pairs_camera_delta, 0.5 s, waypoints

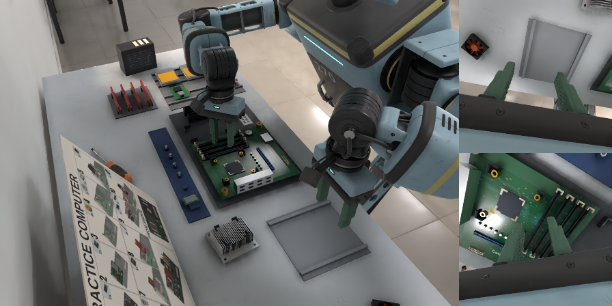R -17 -34 1013, 4 84 55, -90 -22 39, 35. L 193 102 722, 1 75 66, -40 -60 69, 60. Base. Camera 732, -2 -75 -66

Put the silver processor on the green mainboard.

R: position x=-34 y=+26 z=-39 rotation rx=-4.4 ry=-14.8 rz=-11.9 grip=+5 | L: position x=+0 y=+0 z=+0 | base forward=+0 left=+0 turn_left=+0.0
